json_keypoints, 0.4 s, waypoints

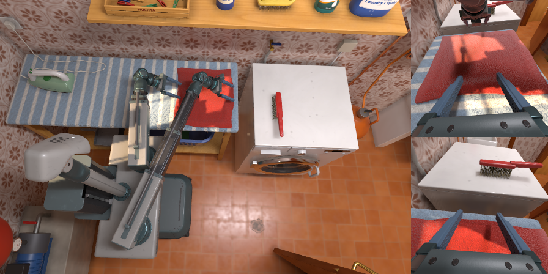R 514 596 64, 80 0 -60, 0 -100 1, 80. L 202 597 67, 81 0 -59, 0 -100 0, 80. Camera 348 -144 1400, 1 33 -95, 100 3 2
{"right": {"points": [418.8, 596.1, 136.6, 514.2, 646.0, 63.7, 514.7, 546.1, 64.5]}, "left": {"points": [105.7, 597.2, 138.2, 202.6, 547.2, 67.3, 202.3, 647.0, 66.9]}}

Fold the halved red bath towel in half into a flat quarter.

{"right": {"points": [421.9, 597.3, 136.4, 517.1, 648.7, 64.4, 518.3, 548.7, 64.0]}, "left": {"points": [101.7, 600.2, 137.2, 198.2, 550.1, 66.2, 198.4, 649.9, 66.1]}}
